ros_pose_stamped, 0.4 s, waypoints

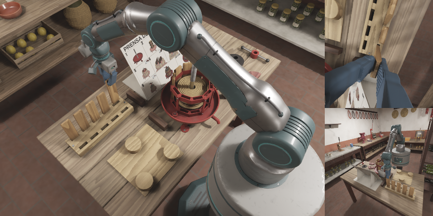R 715 32 203, 0 0 -100, 100 -6 0, 11. Base. Camera 98 430 1029, 35 -43 -83, -79 -62 -1
pose: {position: {x: 0.7149, y: 0.0317, z: 0.2029}, orientation: {x: -0.727, y: -0.686, z: -0.002, w: 0.000}}
gripper: {position: 0.0110}
base: {forward: 0.0000, left: 0.0000, turn_left: 0.000}

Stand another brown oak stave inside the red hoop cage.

pose: {position: {x: 0.6379, y: 0.0036, z: 0.3236}, orientation: {x: -0.562, y: -0.827, z: -0.002, w: -0.001}}
gripper: {position: 0.0000}
